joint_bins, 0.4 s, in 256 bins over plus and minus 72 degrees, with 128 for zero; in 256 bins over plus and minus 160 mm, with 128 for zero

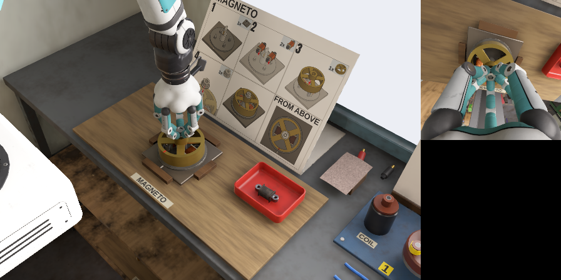R joints -14 49 110 0 20 145, 518 116 99, 1 0 -100, -65 -76 0, 16, tips 0 -16 146, 14 -5 146, 9 12 146, -10 13 147, -16 -6 146. Torso joints 849. Camera 40 -461 817, 49 50 -71, 70 -71 -1

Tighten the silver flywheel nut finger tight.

128 128 128 128 128 128 35 128 122 130 134 125 130 135 133 131 122 137 132 119 124 132 128
